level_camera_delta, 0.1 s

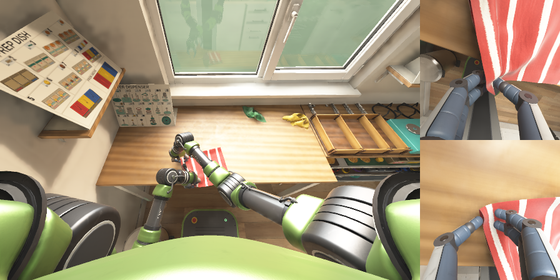R -178 841 370, 9 100 3, 95 -9 29, 19, tips 0 -21 145, 12 16 147, -12 13 147. L -98 809 207, 7 100 2, 96 -7 27, 0, tips 0 10 145, 12 -3 147, -12 -1 146. Base. Head 0 58. Camera 1640, 0 85 53, 100 0 0

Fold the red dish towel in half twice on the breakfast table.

R508506500500500498492t500504500i500495500m500496500 L500500500500500500501t500471482i500524486m500523486 B500500500
